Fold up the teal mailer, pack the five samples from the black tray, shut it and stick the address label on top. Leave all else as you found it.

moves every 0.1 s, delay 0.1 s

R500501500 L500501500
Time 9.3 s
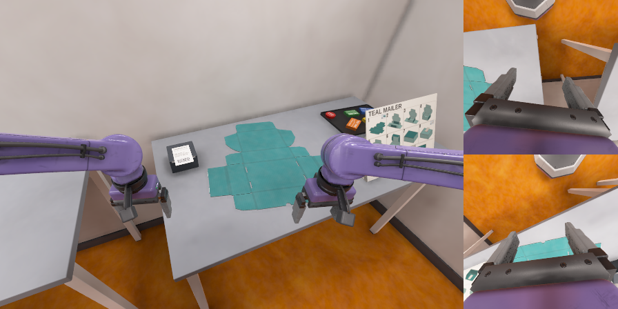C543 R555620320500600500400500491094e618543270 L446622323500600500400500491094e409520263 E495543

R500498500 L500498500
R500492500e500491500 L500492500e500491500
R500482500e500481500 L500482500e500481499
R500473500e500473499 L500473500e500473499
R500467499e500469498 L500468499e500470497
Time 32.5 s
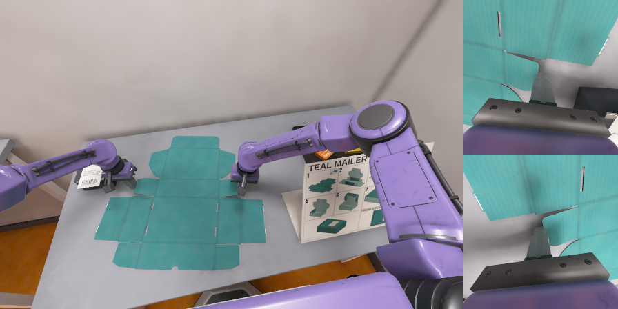C553 R509679345485599500401485502000e573571317 L405679347515599499401515502000e389579279 E491553

R457475500500500512500e495497501 L544476499500500489500
R447482501e474498505 L552485499
R447489503e466499505 L549490501
R448498502500501500500e458505505 L550499499
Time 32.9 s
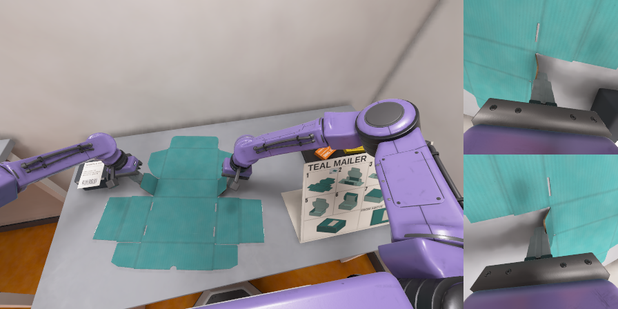C553 R496671345473596500404473502000e574570317 L418671347526596500404526502000e387576277 E491553

R451508500e456513504 L550508498500500500500
R457519499500500497500 L544519498500501502500
R465528500500500496500 L536527499500501504500
R475530501500500495500 L525530500500500505500
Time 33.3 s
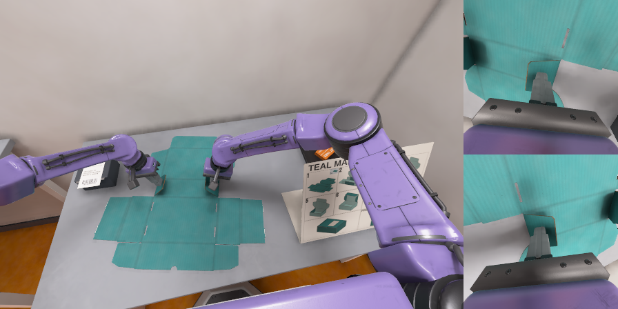C553 R481674345475597500403475502000e560573319 L433674347526597499403526502000e391575281 E491553

R484527501501500496500 L516527500500500504500
R492518500 L508518500501500503500
R497509499501500499500
R499504499
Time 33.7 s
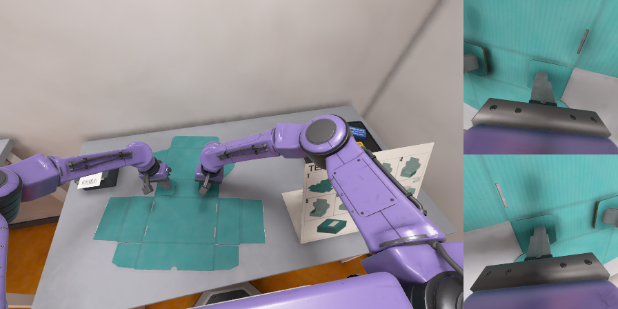C553 R475681345479598500402479502000e550579317 L439681346521598499402521502000e398578286 E491553

R500499500 L501499499500500500500
R502482501e510488502 L498482500
R505463499 L496463499
R510451492500500499500 L490451493500500501500e479470484
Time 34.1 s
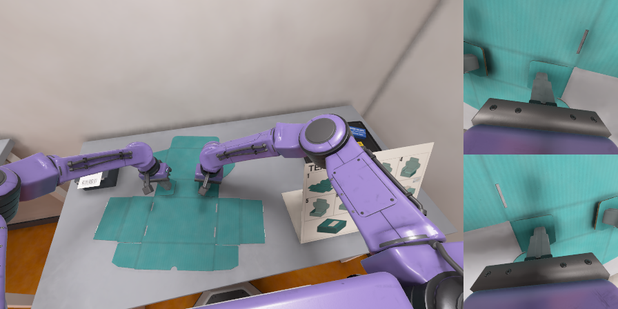C553 R476679345479598501402479502000e550579317 L439679346521598500402521502000e398577286 E491553

R516451481500500498500 L484451482500500502500
R525462465500500495500 L473463465500500505500
R531474454499500494500e521457496 L465474455500500506500
R527487460499500494500 L471487461
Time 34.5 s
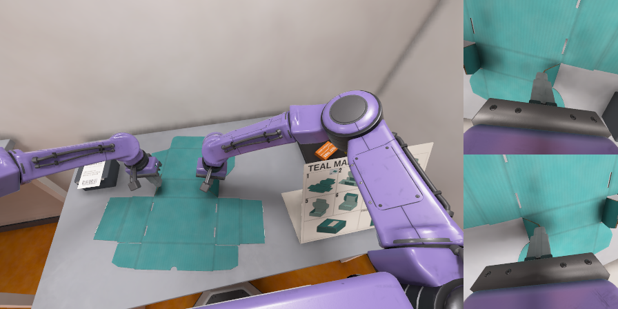C553 R481665339482598501402482502000e556566318 L433665340518598500402518502000e390567280 E491553

hold
hold
hold
hold
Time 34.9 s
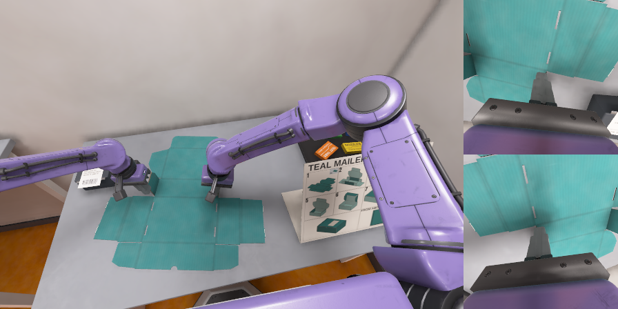C553 R486662331486599501401486503000e560558317 L427662333515599501401515502000e383562272 E491553

hold
R500500498
hold
L500501498
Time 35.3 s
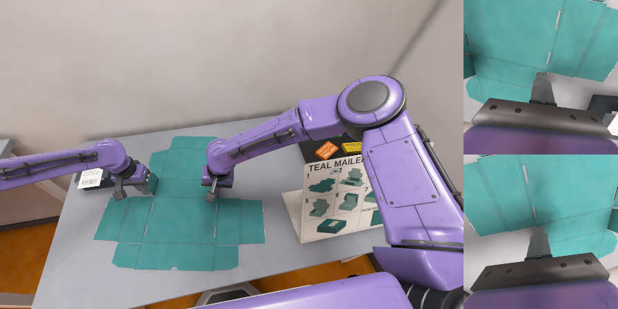C553 R486662331486599500401486503000e560558317 L427662332515599500401515502000e383562272 E491553

hold
hold
hold
hold
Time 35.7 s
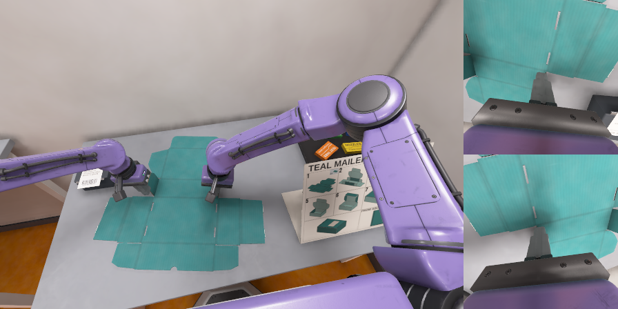C553 R486662331486599500401486503000e560558317 L427662332515599500401515502000e383562271 E491553

R513503478500500498500 L485502478500500503500
R527506456500500495500e504481495 L470506457500500505500e477496465
R538513436500500493500e502477494 L459512437500500507500e468499448
R540518428500500493500e495481494 L457519430500500507500e467507442
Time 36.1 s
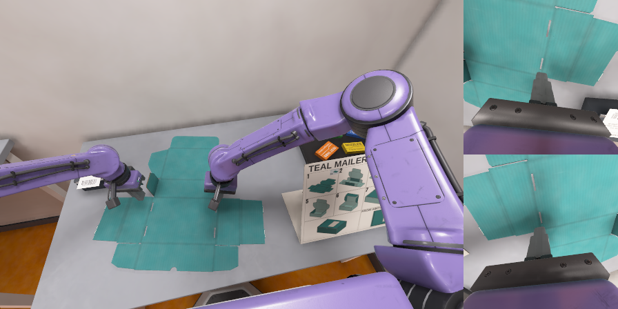C553 R491663323489599500401489503000e560555315 L422663324511599500401511502000e380561267 E491553

R540525426500500493500e487488496 L458525428500500506500e471514438
R540529428499500494500e481496498 L458529430499500506500e474521432
R540531429499500494500e480506501 L458531430499500506500e479529424
R538529433499500495500e479515502 L461530434499500506500e485536419
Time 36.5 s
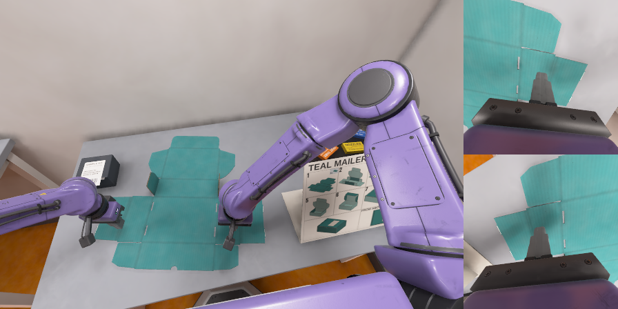C553 R504670301496600501400496503000e558551315 L408670303505600500400505502000e370565248 E491553

R527521449e484515502 L473522451e492530437
R515512471500500498500e491509502 L486513471500500503500e497519463
Re497504501 Le499508486
hold
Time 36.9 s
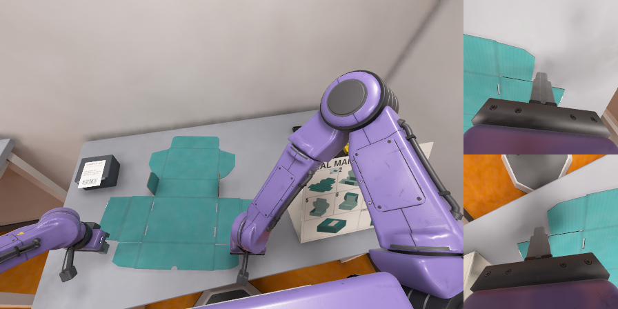C553 R512676286499600501400499502000e553555316 L400676288501600501400501502000e367575228 E491553

hold
R500501500
hold
R499506498 L500506499
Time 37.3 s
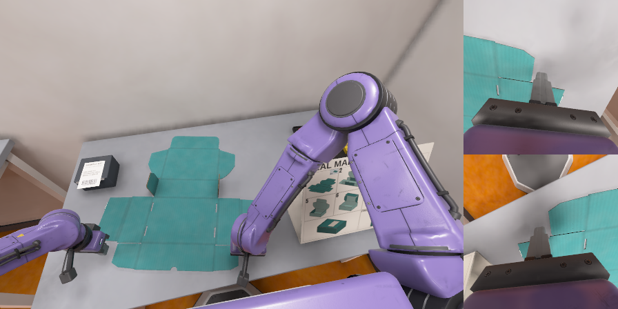C553 R512677285500600500400500502000e552555316 L399677287500600500400500502000e367575226 E491553

R497515499 L501516500
R496522499 L502522500
R495523499 L502523500
R494517499 L504517500
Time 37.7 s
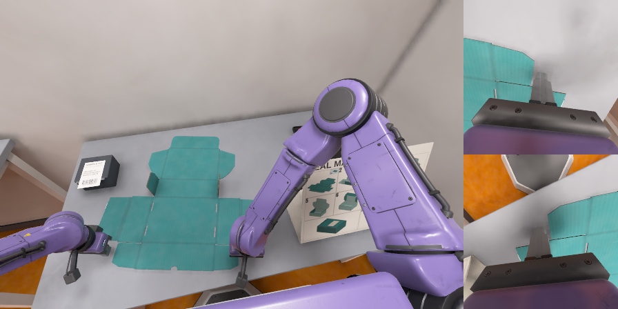C553 R511681285500600500400500502000e551558316 L400681287500600500400500502000e367574230 E491553

R490510499500500500500 L509510499
R490504499 L510505499
R492502500 L509502499
R496497500 L504497500
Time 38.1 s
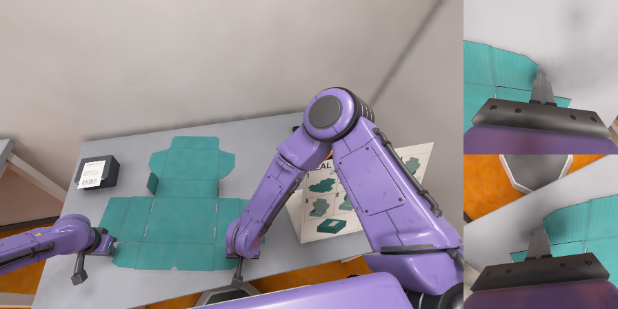C553 R509684285500600500400500503000e548562317 L402684287500600500400500502000e367572236 E491553

R496489500 L505489500
R494481501 L507481500
R491475500 L510475499
R495481500 L506481499
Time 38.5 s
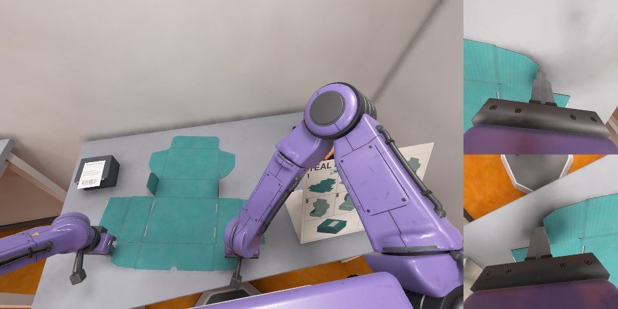C553 R508681284501600500400501503000e547560316 L402680287499600500400499502000e367572234 E491553

R504494500 L496495499
R511511500 L489512500
R513523500 L487524501
R506525500 L495525501
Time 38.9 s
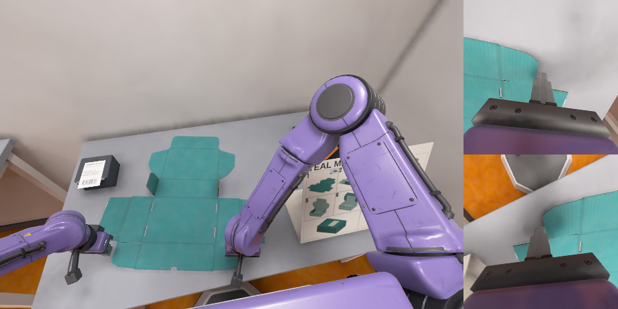C553 R509679285500600500400500502000e548556316 L401679287500600500400500502000e367573230 E491553

R496518501 L505518500
R491510501 L510509500
hold
R494497500500500504500 L505497499500501496500
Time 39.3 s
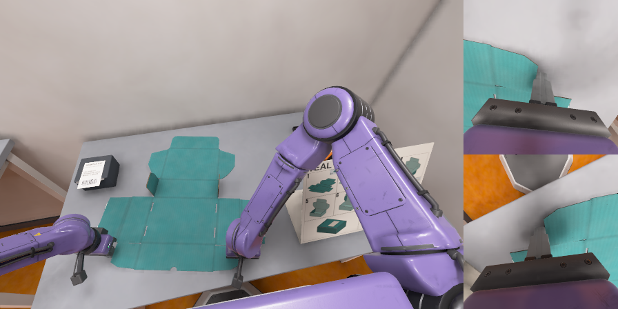C553 R509684285500600500400500503000e547562316 L402684287500600500400500502000e367572236 E491553

R493489500500500513500e531499504 L507489499500500487500
R488480500501500520500e550498506 L512480499500500480500
R482473500501500523500e556500504 L519474499500500477500
R474471500501500520500e540497501 L528472499500500480500
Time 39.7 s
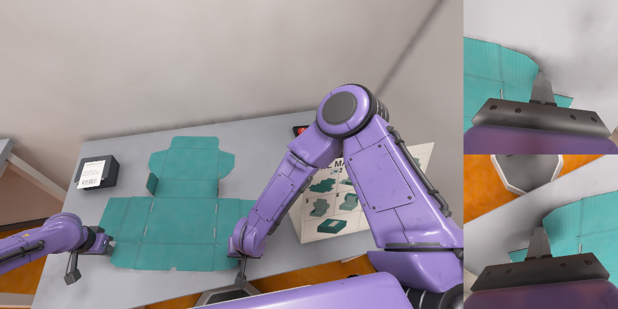C553 R507680285488599500401488502000e554562317 L403680287512599500401512502000e367573230 E491553

R463472501500500514500e513492499 L538474499500500485500
R453478502e485490498 L547480499
R447486502e467491498 L551487500
R447493502e458494496 L549493500
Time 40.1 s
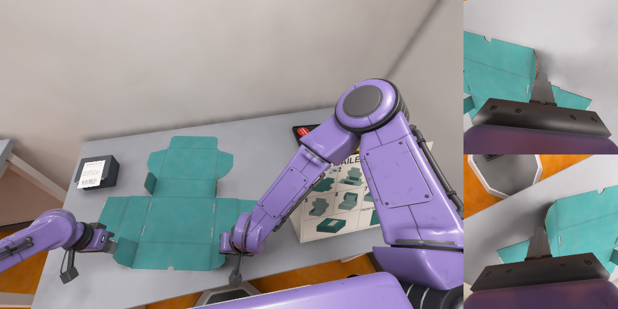C553 R496672285474596501404474502000e561560318 L414672287527596500404527502000e366577222 E491553

R449503501e455502495 L550503499500500500500
R455514500500500499500 L547514498500500502500
R462525500500500497500 L541524498500500503500
R470529501500500496500 L532529499500500504500
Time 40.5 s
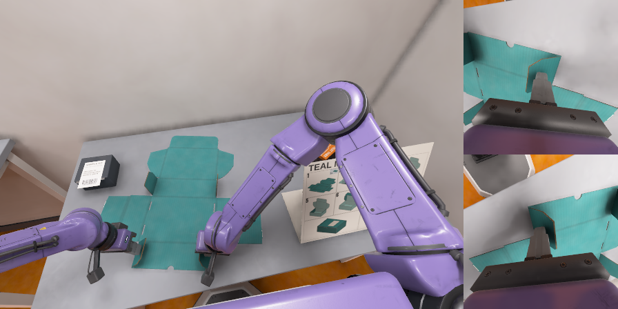C553 R480673286474597501403474502000e547560316 L430673287525597499403525502000e367570237 E491553

R479529501500500496500 L521529500500500504500
R488522500500500497500 L513522500
R495513500500500498500 L506513500501500502500
hold
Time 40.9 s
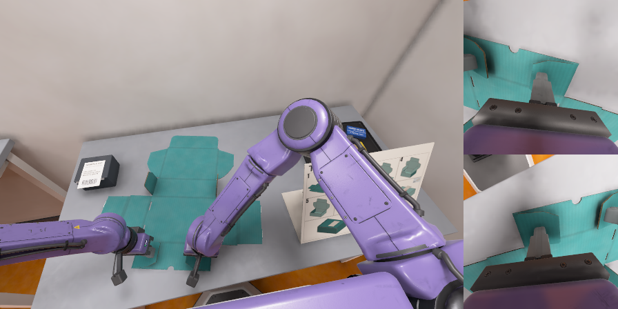C553 R474681285479598500402479503000e536566313 L437681286521598499402521502000e373569255 E491553

L501503499
R501491500 L499492499
R503471500 L497472500
R504455498500497499500 L497456503500503499500
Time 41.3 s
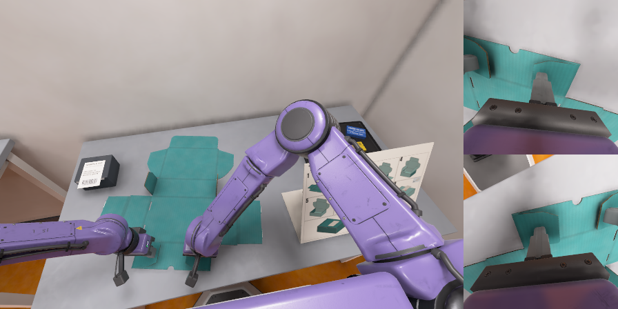C553 R474680285479598500402479503000e535566313 L437680286520598500402520502000e373569256 E491553

R505450494499492498500e515459497 L500450507502508499500
R504459488498483496500e514470498 L506459513504517499500
R502472483496473494500e509489500 L513473522506526499500
R501485479495464491500e502504502 L519487531507534499500
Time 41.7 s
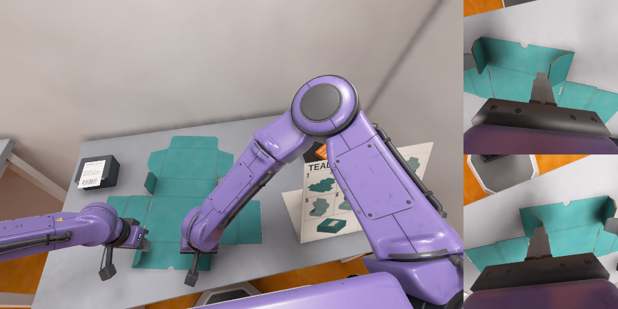C553 R475665284482598498402482493000e539555313 L437665289521598500403521513000e370564249 E491553

R500493476494459490500e494515502 L523496536508539498500
R502498475494456489500e489520501 L527501537509541497500e519499541
R504501476495455490500e486520499 L530505536511542496500e520506539
R505503481496462492500e486517498 L527506530510536496500e517508531
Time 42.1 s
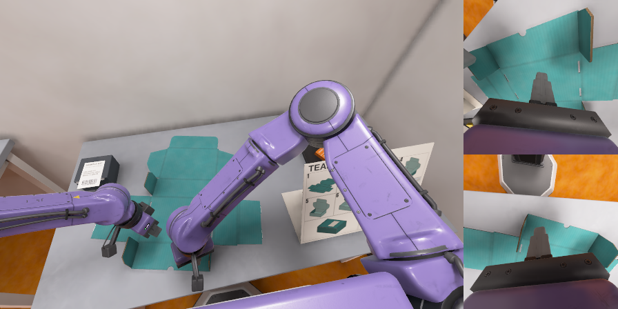C553 R475663276496599487413490452000e538557313 L444664299523597499418520553000e375561259 E491553

R504503488498475495500e490510498 L518505520e511506519
L509502509504511499500
L502501503
hold
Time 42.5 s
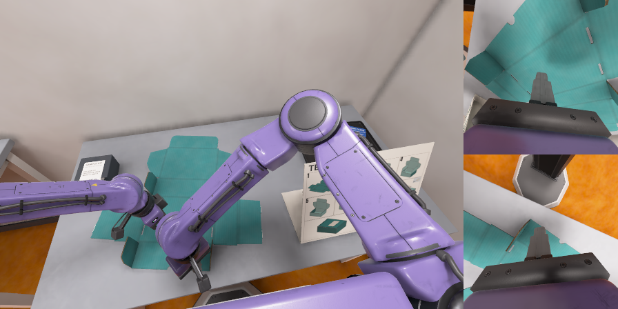C553 R476663272506599485429493430000e535561312 L450664306526597500435517574000e380562267 E491553

hold
L500501500
hold
L500501501
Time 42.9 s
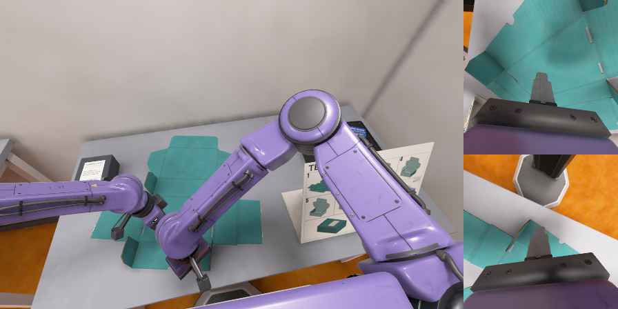C553 R476663272506599485429493429000e535562313 L450664306526597501435517574000e380562267 E491553

L500502502
hold
hold
hold
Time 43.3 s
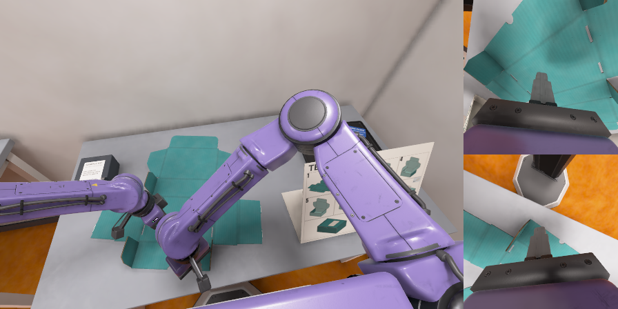C553 R476663272506599485429493430000e535561313 L450665306526597501435517574000e380562268 E491553

R506505496500486497500 L513507511504513498500
R511509492500472495500e489510497 L526513521508527496500
R517514489500460493500e484514495 L539520530511538494500
R519517491501456493500e484516495 L545524533513542493500
R521519492502454494500e484513494 L548527534514543492500
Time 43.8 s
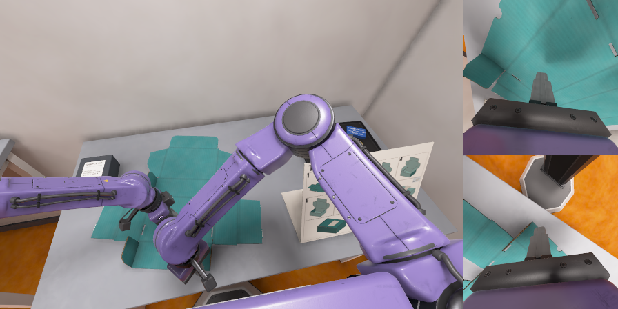C553 R479665271513598487447496415000e532564312 L456668311529596500453514587000e384566274 E491553

R520518493502456494500e485511494 L546526531514542492500
R515513495502468496500 L534519522511530494500
L520511512507517496500
R503503499
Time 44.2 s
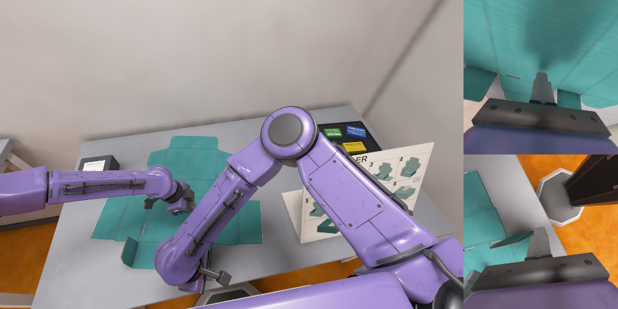C553 R485670268523597498492500400000e527568310 L470676321536593499497503600000e393577283 E491553

hold
L500501501
L500501500500500500500
hold
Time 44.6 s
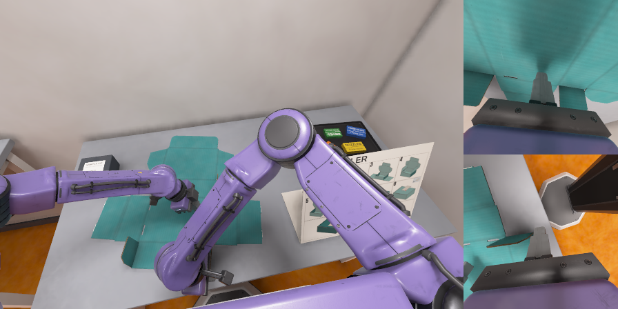C553 R486671268524597500497500400000e526568310 L472677322538593499502500600000e395578284 E491553

L500501500
hold
R498503500 L497503499500500500540
R493506499e499510500 L494506498500501500540
R491510500500501500500e498517500 L492511497500501500540
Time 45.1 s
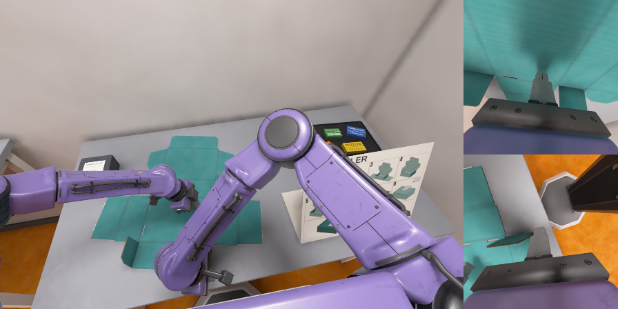C553 R486671268524597500497500400000e526568309 L471677322538593499503500600015e394578284 E491553

R493513502e502521501 L494514498500501500540
R497514505e504518502 L497515499500501500540
R501515506 L499516500500500500516
R501512505 L500513500
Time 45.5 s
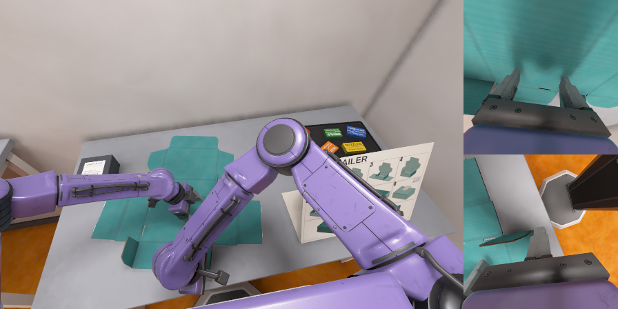C553 R484675269524597499496500400000e527574310 L470681322538593499504500600085e394580283 E491553

R501509503 L500509500
hold
hold
R500501501
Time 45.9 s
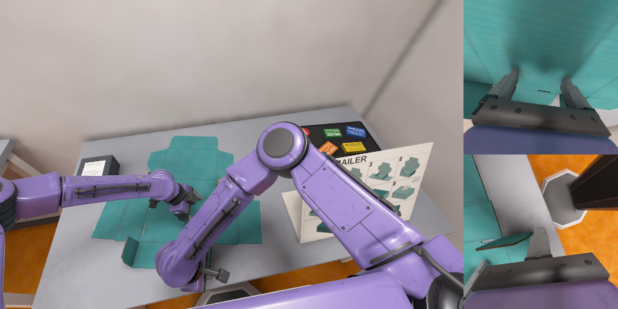C553 R484677270524597500496500400000e527577310 L470682322538593499503500600085e394582284 E491553

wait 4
R499501502
hold
hold
hold
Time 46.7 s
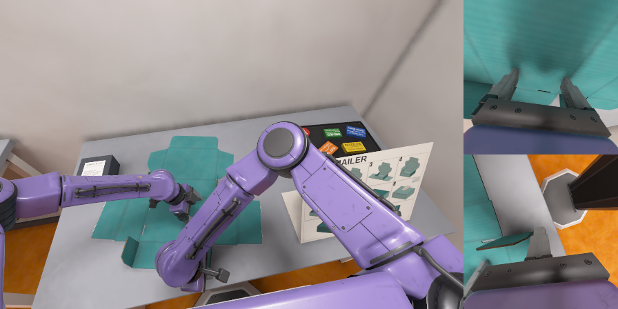C553 R484677270524597500496500400000e527577310 L470682322538593499503500600085e394582284 E491553

hold
R500496506500500501500
R501490512500500503500
R501482517500500506500
R501476520500500509500e530481513
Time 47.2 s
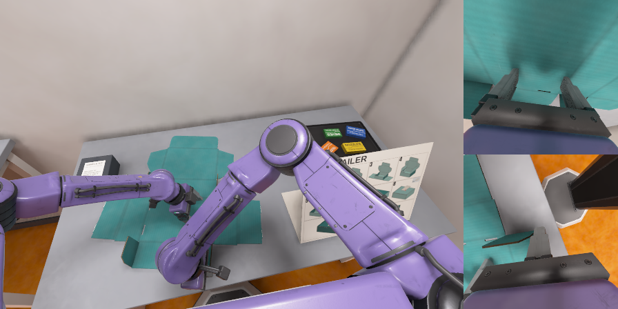C553 R484675272522597500496501400000e528576311 L470682322538593499503500600085e395582284 E491553

R501473524500500511500e537482514
R501473530500500511500
R502476536501500512500
R502480539501500511500
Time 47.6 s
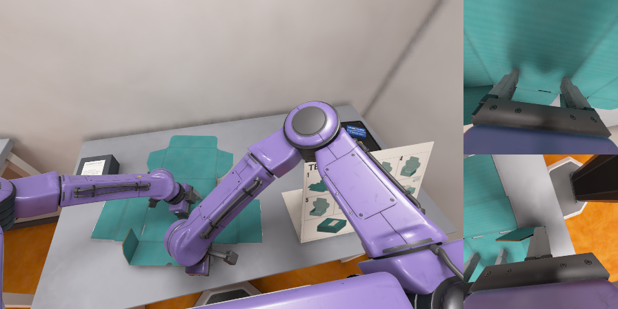C553 R484666279511599499496500400000e539569315 L470682322538593499503500600085e394581284 E491553

R502486542501500509500e542492508 L500507498
R501492544501500507500e534498505
R502499545e526503503
R502504544e519505502
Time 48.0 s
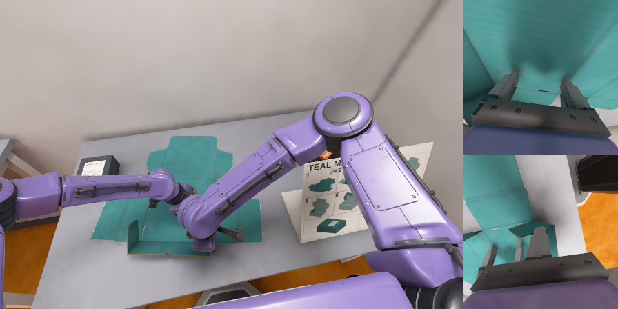C553 R485662291501600499496499400000e552567318 L470682322538593499503500600085e394582284 E491553

R502508540e513507501
R501510535e508508501
R501512527
R501511520
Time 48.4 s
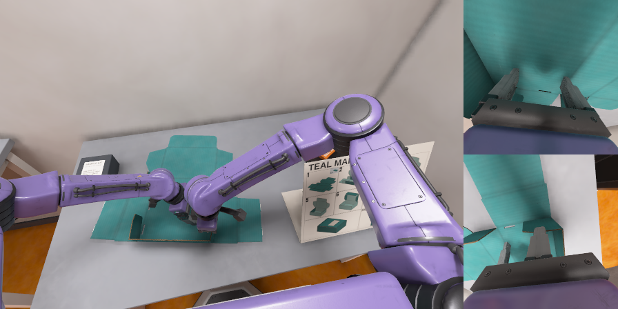C553 R485663303500600500496500400000e557568319 L470681322538593499503500600085e394581284 E491553

R501509512
hold
R500505502
hold
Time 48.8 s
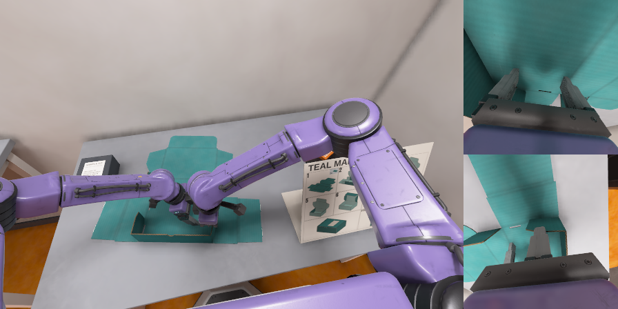C553 R485665307500600500496500400000e558570319 L470682322538593499503500600085e394582284 E491553

hold
L498495498500500501460
L495482496500499502460e492487495
L486463491500499504460e483472488
L477450482500499506487
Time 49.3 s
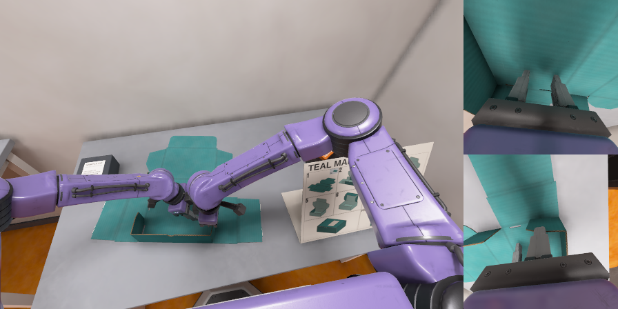C553 R485665307500600500496500400000e558570318 L469679321536593499503500600045e394580283 E491553

L472447471500500508500
L472453460500500508500e470461466
L478467450500500507500e473474465
L484483443499500506500e477485468
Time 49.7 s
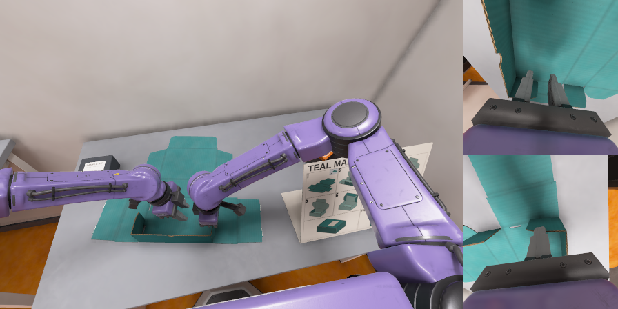C553 R485665307500600500496500400000e558570319 L460663312529596500502499600032e386568276 E491553

L491503448e484497478
L495519460499500503500
L498534477
L499540489
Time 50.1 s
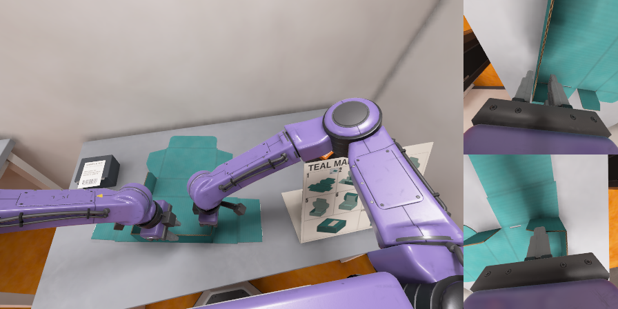C553 R485665307500600500496500400000e558570319 L457663297525597500502499600032e379565268 E491553

L499533497
hold
L500508500
hold
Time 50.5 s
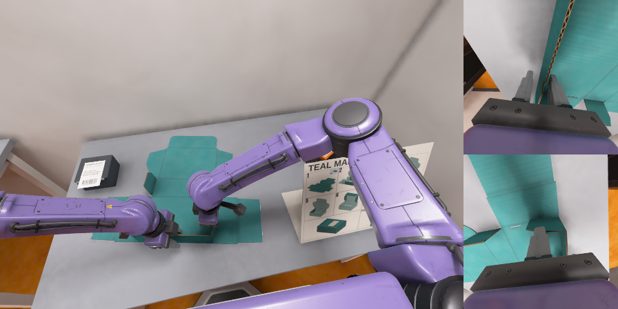C553 R485665307500600500496500400000e558570318 L457672295524597500502500600032e381570270 E491553

hold
hold
L500501501500500500468
hold
hold
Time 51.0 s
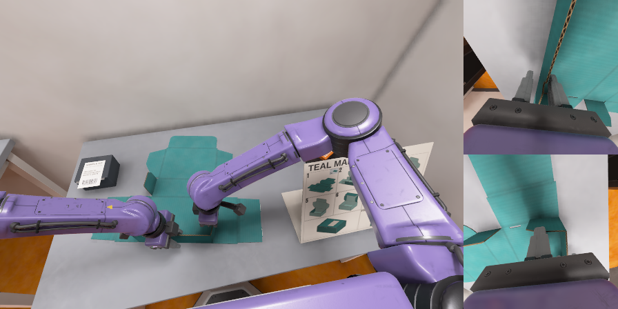C553 R485665307500600500496500400000e558570319 L457673295524597500502500600032e381570271 E491553

hold
hold
hold
R501498502
R501488505
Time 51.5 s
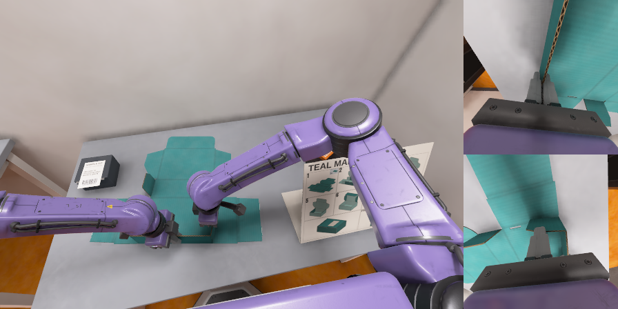C553 R485665307500600500496500400000e558570318 L457673295524597500501500600007e381570271 E491553

R501482518501500500500e506489499
R500482537502499500500e509492500
R500488557504499500500e509499500 Le499501499
R501493572504499500500e506503500
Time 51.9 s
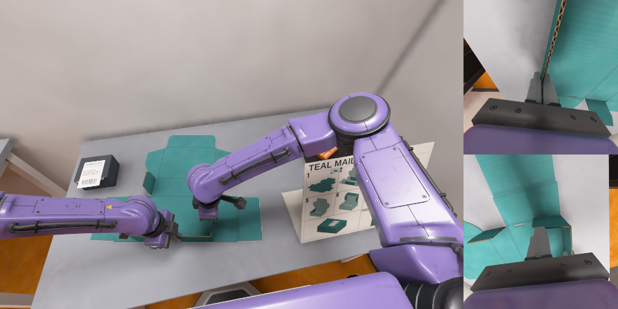C553 R486660312500600501496501400000e560567318 L457672295524597500502499600007e381569270 E491553

R502498578505500500500e502509501
R501497581505500500500e496512501
R501500579505500500500e492515501
R502506576
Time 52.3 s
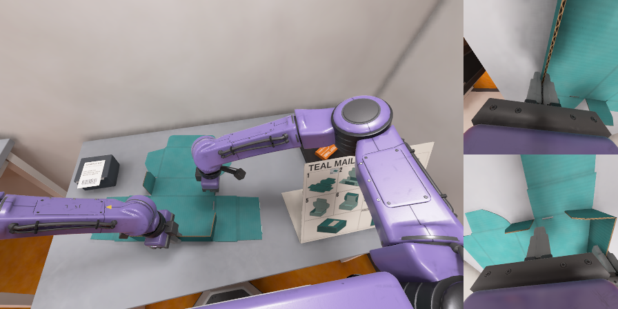C553 R486659335500600505497505400000e561570318 L457673295524597500502499600007e381570270 E491553

R501519567500499500500
R500537554495499500500
R500544535492499500500
R500534519
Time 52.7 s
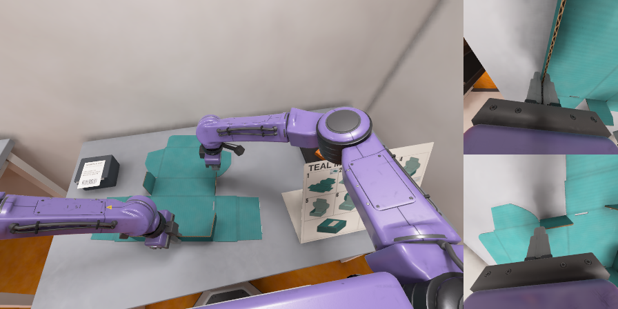C553 R486662358501600505498505400000e555577318 L457672295524597500502499600007e381570270 E491553

hold
hold
hold
hold
